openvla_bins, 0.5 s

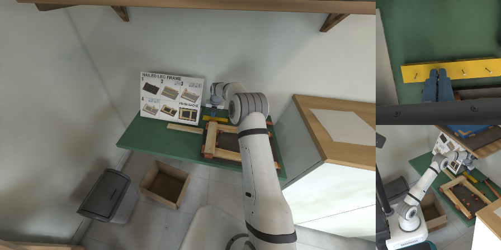R 170 -68 941, 2 59 81, 98 16 -14, 2. Base. Head 29 47. Camera 1508, 0 -68 -73

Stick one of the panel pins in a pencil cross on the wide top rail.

133 123 130 131 122 134 0 128 128 128 128 128
